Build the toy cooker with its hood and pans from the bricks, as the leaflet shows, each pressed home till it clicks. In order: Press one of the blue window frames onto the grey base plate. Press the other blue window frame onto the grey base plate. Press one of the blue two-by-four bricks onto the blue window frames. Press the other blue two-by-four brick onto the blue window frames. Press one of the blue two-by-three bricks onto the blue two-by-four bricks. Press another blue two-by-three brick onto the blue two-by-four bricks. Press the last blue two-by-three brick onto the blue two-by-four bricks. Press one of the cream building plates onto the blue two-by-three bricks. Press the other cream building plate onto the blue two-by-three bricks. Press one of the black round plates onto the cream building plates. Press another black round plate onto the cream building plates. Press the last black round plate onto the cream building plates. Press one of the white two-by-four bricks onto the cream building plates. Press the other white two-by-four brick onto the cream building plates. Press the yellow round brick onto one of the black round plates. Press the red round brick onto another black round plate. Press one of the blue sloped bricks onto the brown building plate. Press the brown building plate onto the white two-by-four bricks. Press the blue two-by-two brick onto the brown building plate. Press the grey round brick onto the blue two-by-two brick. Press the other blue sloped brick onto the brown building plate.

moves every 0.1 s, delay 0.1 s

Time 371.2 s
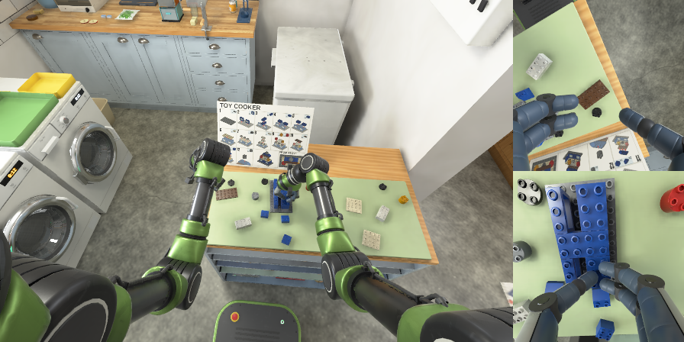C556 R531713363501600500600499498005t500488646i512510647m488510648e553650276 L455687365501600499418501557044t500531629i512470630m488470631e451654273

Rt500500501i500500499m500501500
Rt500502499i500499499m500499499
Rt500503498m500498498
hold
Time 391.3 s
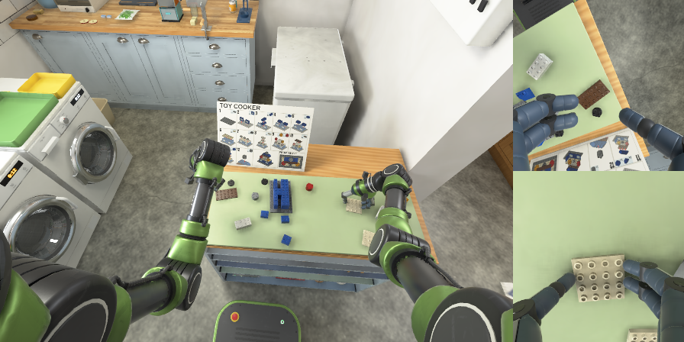C556 R605726363503600499597497477057t500463645i512538646m488538646e582640288 L455687365501600500418501557044t500531629i512470630m488470631e451654273

R499501498
hold
R499500498
hold
R499499498
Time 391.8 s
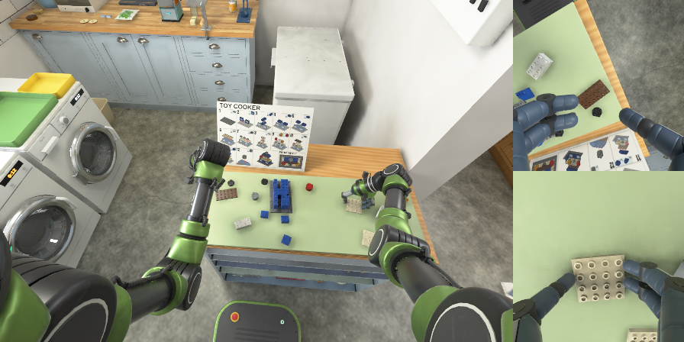C556 R605726363503600499597497477057t500463645i512538646m488538646e582640287 L455687365501600500418501557044t500531629i512470630m488470631e451654273

R499499499
hold
R499499499
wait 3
R499498499
hold
R500497498
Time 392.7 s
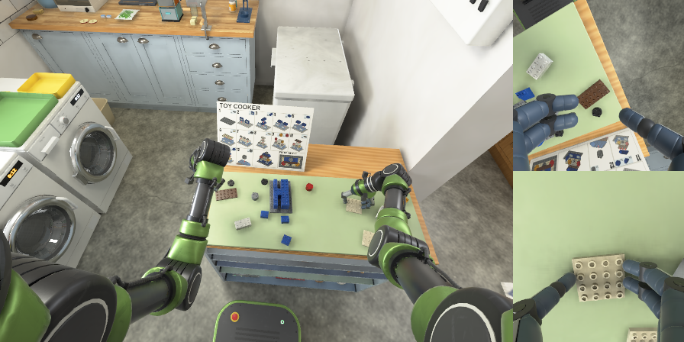C556 R605726363503600499597496477056t500464646i512537646m488537646e581640287 L455687365501600500418501557044t500531629i512470630m488470631e451654273

Rt500503499i500497500m500497500
hold
Rt500503499i500497500m500497500
hold
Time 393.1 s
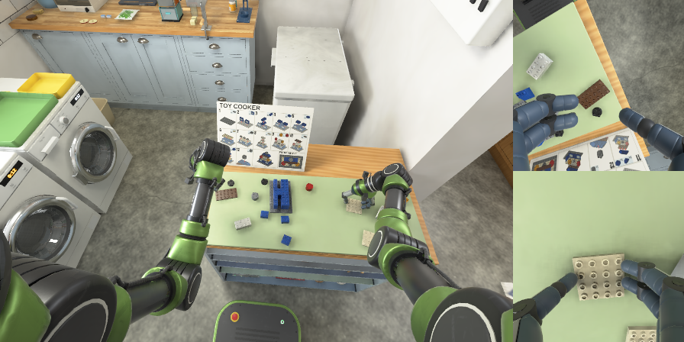C556 R605725362503600499597496477052t500466645i512535646m488535646e581640287 L455687365501600500418501557044t500531629i512470630m488470631e451654273

hold
R499487500501500502500t500501500i500499500m500499500
R499476500501500503500t500499500i500501500m500501500
R499477500501500503500t500496500i500503500m500503500
R498486499t500490500i500508500m500508500
hold
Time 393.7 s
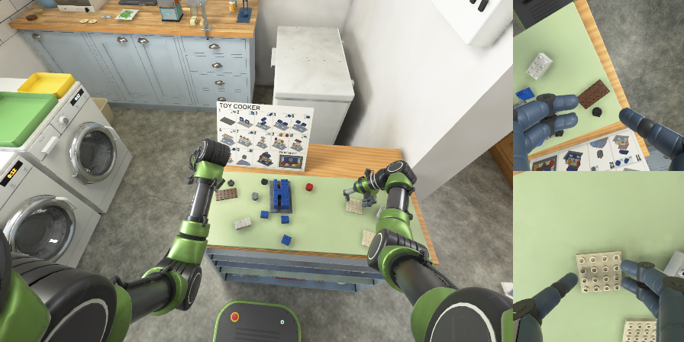C556 R605720363501600500597499477053t500465645i512535646m488536646e581641285 L455687364501600500418501557044t500531629i512470630m488470631e451654273

hold
Rt500497500
Rt500498501
Rt500497501i500503501m500502501
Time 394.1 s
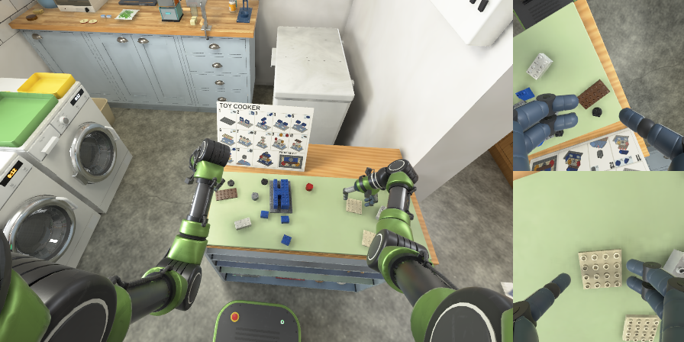C556 R605719363500600500597500477069t500456645i512542646m488542646e581641285 L455687365501600500418501557044t500531629i512470630m488470631e451654273

Rt500491502i500510502m500510502
Rt500480502i500520502m500520502
Rt500474500i500522501m500522501
Rt500482499i500521498m500521498
Rt500488498i500513498m500513498
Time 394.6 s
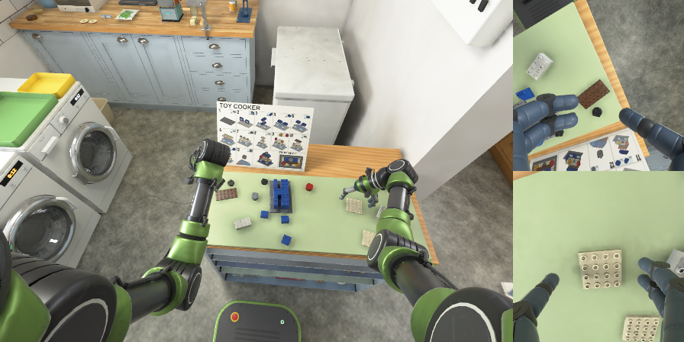C556 R605719363500600500597500477115t500432647i512564649m488564649e581641285 L455687365501600500418501557044t500531629i512470630m488470631e451654273

Rt500495499
hold
hold
R500499498500504500500t500508500i500492500m500492500
R500500497500509500500t500512500i500488500m500488500
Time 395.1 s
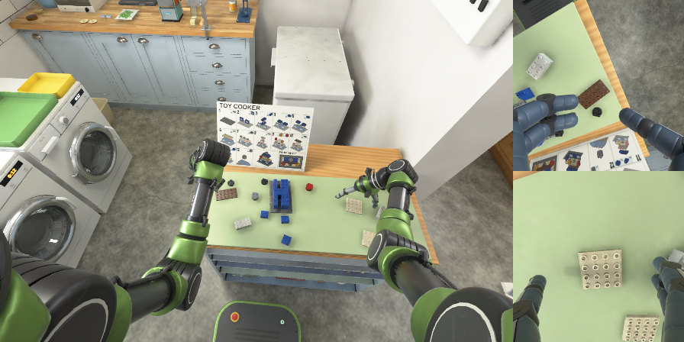C556 R605719363500600500597500476126t500425646i512573647m488573647e581642285 L455687365501600500418501557044t500531629i512470630m488470631e451654273

R501500496500515500500t500511500i500489500m500489500
R501499495500520500500t500510499i500490499m500490499
R501500494500523500500t500511500i500489500m500489500
R500500494500524500500t500511500i500489500m500489500
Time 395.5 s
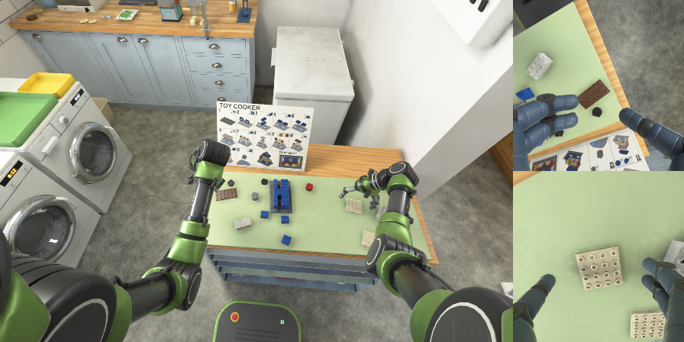C556 R605719362500600500593500463104t500438646i512560647m488560647e580643282 L455687364501600500418501557044t500531629i512470630m488470631e451654273

R500501494500524500500t500512500i500488500m500488500
R500501495500524500500t500511497i500489496m500489496
R500501495500524500500t500511493i500489492m500488492
R500501495500524500500t500513486i500487485m500487485
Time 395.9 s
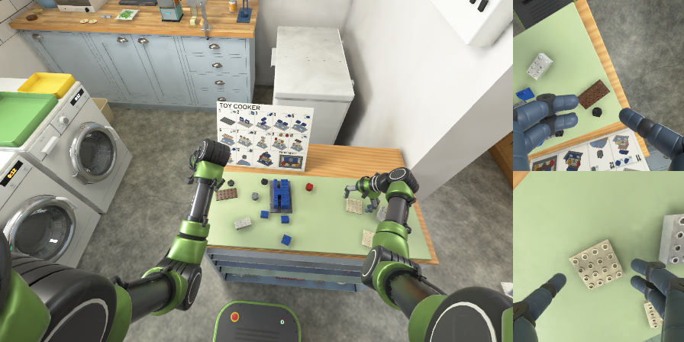C556 R606719360500600499579500438075t500453645i512545646m488545646e577647276 L455687365501600500418501557044t500531629i512470630m488470631e451654273

R501502495501525499500t500512487i500488488m500489488
R501505494501523499500t500511491i500489492m500490492
R501512495501517499500t500501500i500501500m500501500
R500517497500510500500t500506496i500496498m500495498
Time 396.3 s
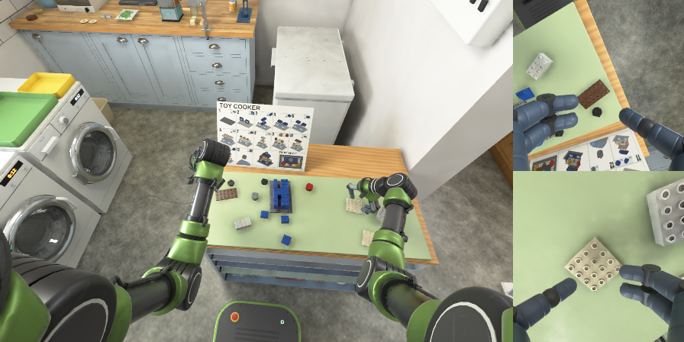C556 R606721359500600499558499419044t500469631i512529632m488530631e574650271 L455687365501600500418501557044t500531629i512470630m488470631e451654273

R500515498t500504498i500497499m500497499
Rt500510495i500492497m500492497
Rt500502500i500498500m500499500
Rt500505499i500496499m500495499
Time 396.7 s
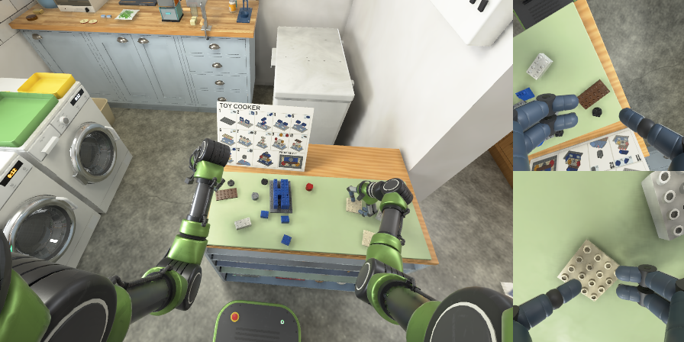C556 R606726358500600499551499414031t500476628i512524630m488524630e573650270 L455687365501600500418501557044t500531629i512470630m488470631e451654273

Rt500497502i500501501m500501501
hold
R499499500t500494502i500505501m500505501
R498500500501499499500t500496500
R498501501i500503500
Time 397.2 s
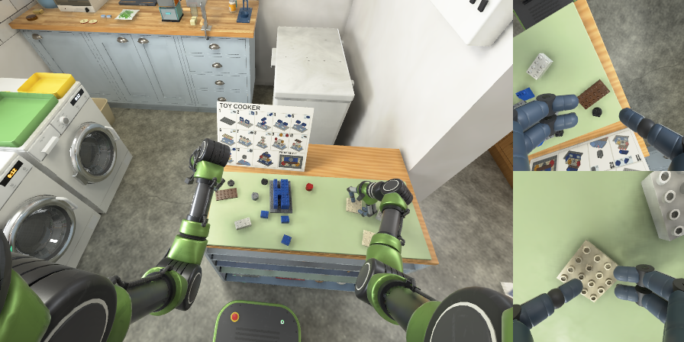C556 R606726358500600499551499414034t500474630i512525631m488525631e573650270 L455687365501600500418501557044t500531629i512470630m488470631e451654273

R498503500t500499500
R499503500
R499504499
R499503498
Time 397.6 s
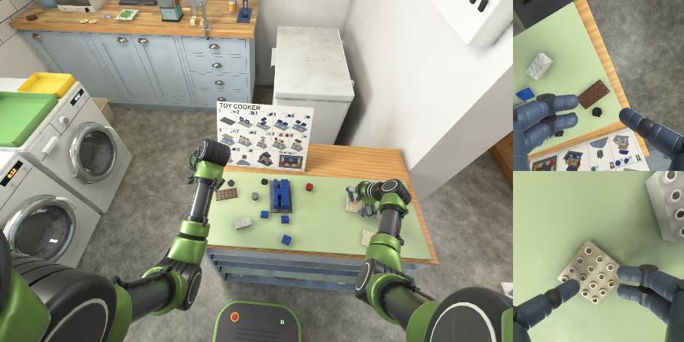C556 R606727359501600500552500414040t500471630i512528631m488528631e573650270 L455687365501600500418501557044t500531629i512470630m488470631e451654273

R499503498
hold
hold
hold
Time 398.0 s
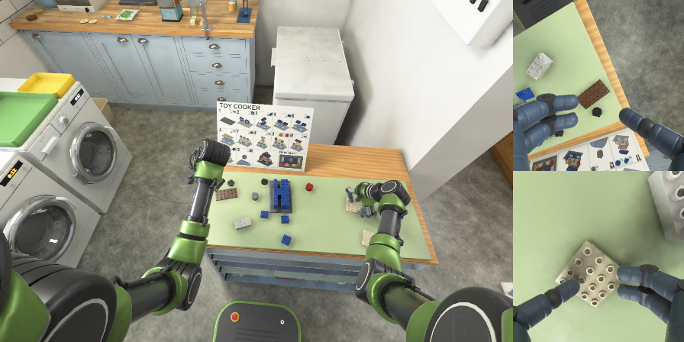C556 R606728358501600500552500414040t500471630i512528631m488528631e573650270 L455687365501600500418501557044t500531629i512470630m488470631e451654273

R499500499
hold
R498500498
hold
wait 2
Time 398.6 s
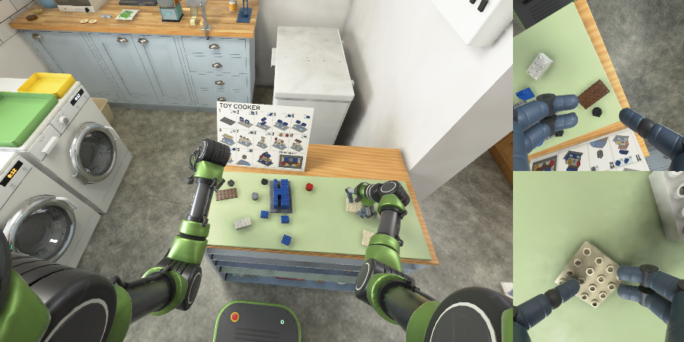C556 R605728358501600500552500414040t500471630i512528631m488528631e573650270 L455687365501600500418501557044t500531629i512470630m488470631e451654273

Rt500504500i500496500m500496500
Rt500505500i500495500m500495500
Rt500505500i500495500m500495500
Rt500501500i500495500m500499500
Rt500501499i500499499m500499499
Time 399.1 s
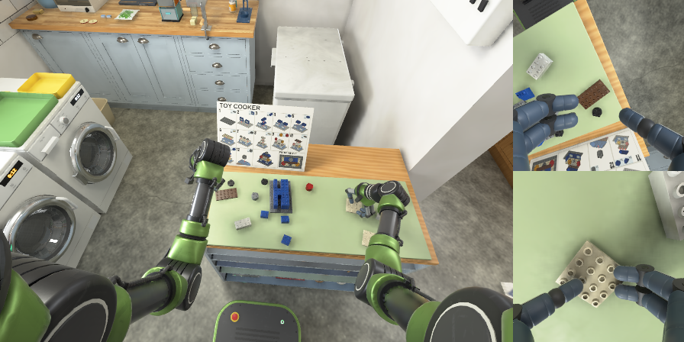C556 R605728358501600500552500414032t500475629i512524631m488524631e573651270 L455687365501600500418501557044t500531629i512470630m488470631e451654273

Rt500503498i500497498m500497498
Rt500504498
R500500500m500497499
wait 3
R500498499
R500497499
R500496498
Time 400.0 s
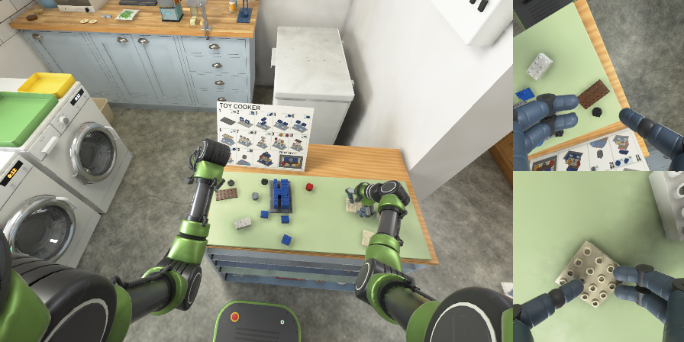C556 R606728358501600500552500414032t500475629i512524631m488524631e573650270 L455687365501600500418501557044t500531629i512470630m488470631e451654273

R500495498
R500494498
R499494498
R499495499
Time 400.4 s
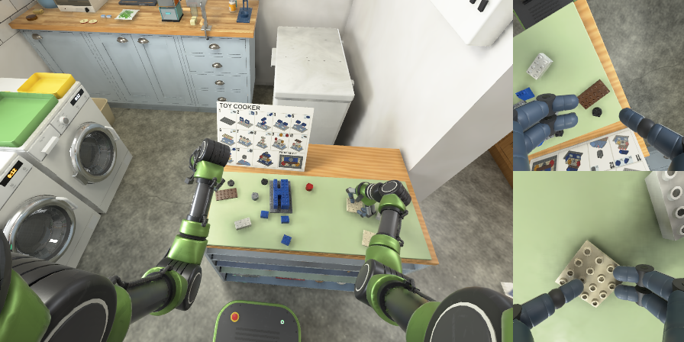C556 R606726358501600500552500414032t500475629i512524631m488524631e573651270 L455687365501600500418501557044t500531629i512470630m488470631e451654273

hold
hold
hold
R492492500
R484485502500499500500
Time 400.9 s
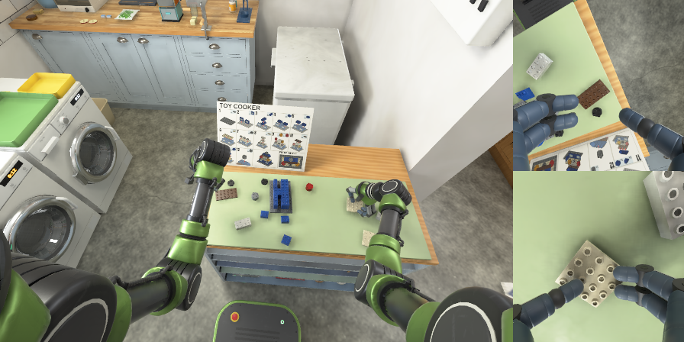C556 R606726358501600500552500414032t500475629i512524631m488524631e573651269 L455687365501600500418501557044t500531629i512470630m488470631e451654273

R473475505500498500500
R464469508
R458471511500497500500
R453477512500497500500
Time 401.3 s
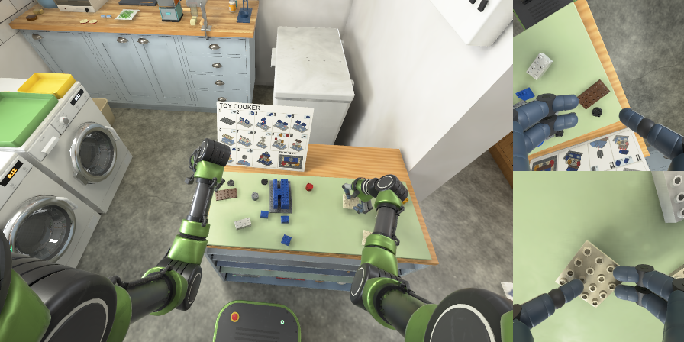C556 R598719360501600500553500415032t500475629i512524631m488524631e569652268 L455687365500600500418501557044t500531629i512470630m488470631e451654273

R451484513500496501500
R448488513500496501500
R446490513500496501500
R444491512500496500500
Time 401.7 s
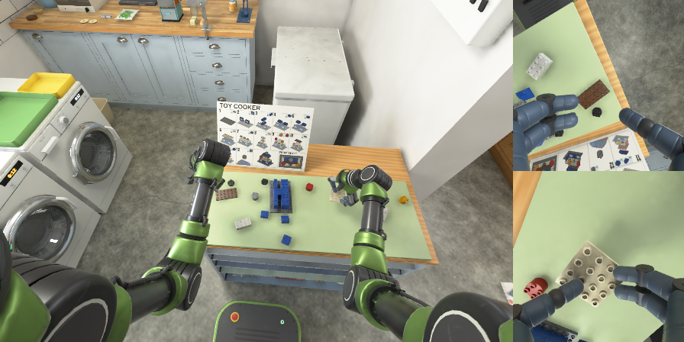C556 R583713364501600500556500417032t500475629i512524631m488524631e565653268 L455687365501600500418501557044t500531629i512470630m488470631e451654273

R444492513500496500500
R445493514500496500500
R445494515501496501500
R444495514501496501500
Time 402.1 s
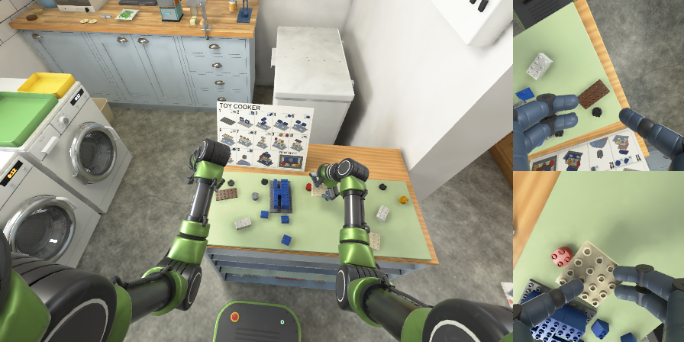C556 R564711369501600500560499420032t500475629i512524631m488524631e561652270 L455687365501600500418501557044t500531629i512470630m488470631e451654273

R444497513501496501500
R445500511500496501500
R447505511500496500500
R449508510500496500500
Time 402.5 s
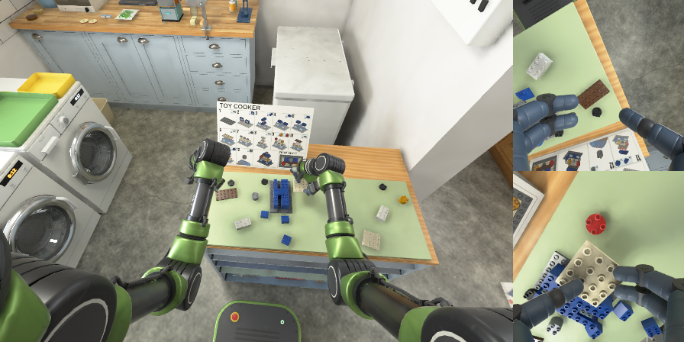C556 R543710375500600500564500423032t500475629i512524631m488524631e555650275 L455687365501600500418501557044t500531629i512470630m488470631e451654273

R456509508
R466508507501498501500
R479505504501498501500
hold
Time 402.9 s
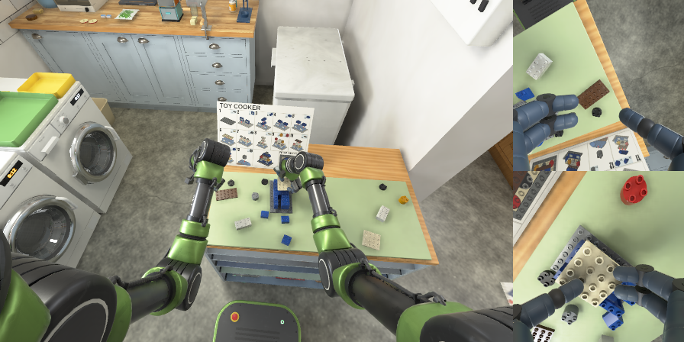C556 R530713377501600500567499426032t500475629i512524631m488524631e551649278 L455687365501600500418501557044t500531629i512470630m488470631e451654273

hold
hold
hold
hold
hold
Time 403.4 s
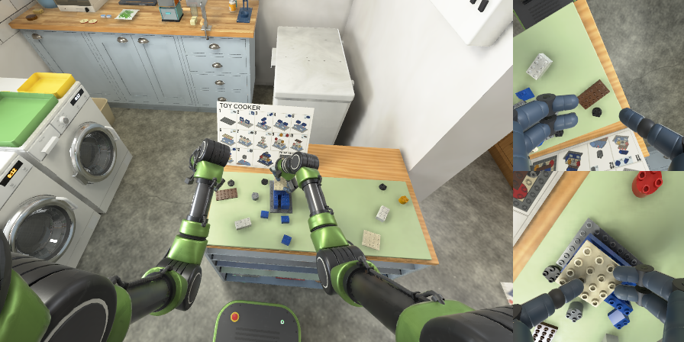C556 R528713378500600500568500426032t500475629i512524631m488524631e551648279 L455687365501600500418501557044t500531629i512470630m488470631e451654273

R501499498
R502499498
hold
hold
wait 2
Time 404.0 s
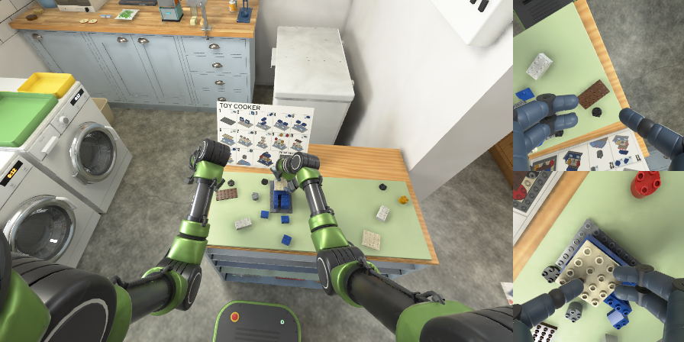C556 R528713378500600500568500426032t500475629i512524631m488524631e551648279 L455687365501600500418501557044t500531629i512470630m488470631e451654273

R499501501499500500500
R499503502
R499504503
R500504501
R500503501
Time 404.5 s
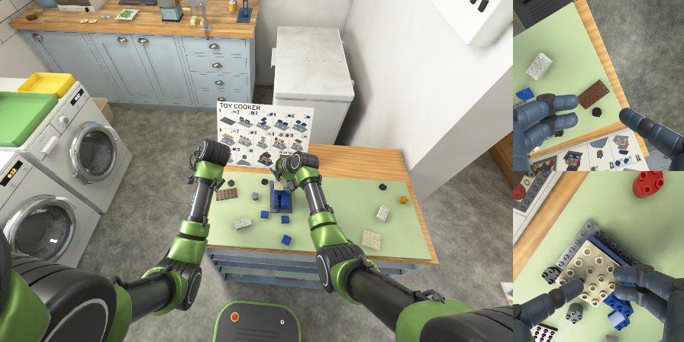C556 R528715379500600499568500426032t500475629i512524631m488524631e551647281 L455687365501600500418501557044t500531629i512470630m488470631e451654273

hold
R500501499
hold
hold
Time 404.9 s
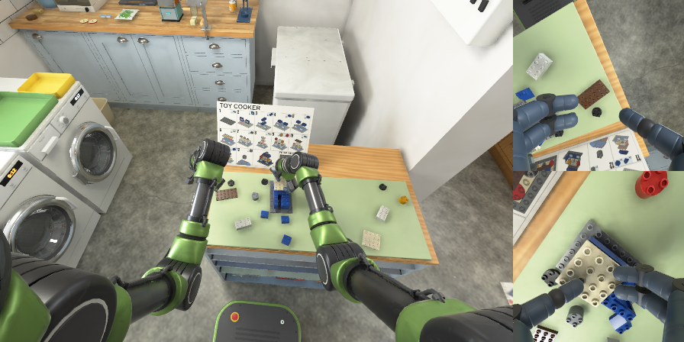C556 R528716379500600499568500426032t500475629i512524631m488524631e551647281 L455687365501600500418501557044t500531629i512470630m488470631e451654273

hold
R500500498
hold
R500500498500499500500
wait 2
